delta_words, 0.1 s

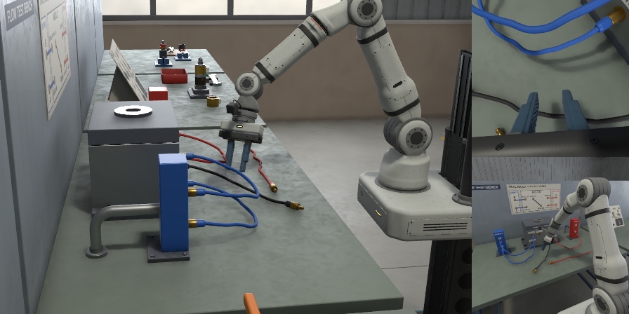R 7 546 1583, -16 90 -40, -94 -1 35, 30. Camera 630, 0 31 95, 100 -1 0

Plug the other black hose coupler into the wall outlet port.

R right 19 down 1 near 11 ccw 9
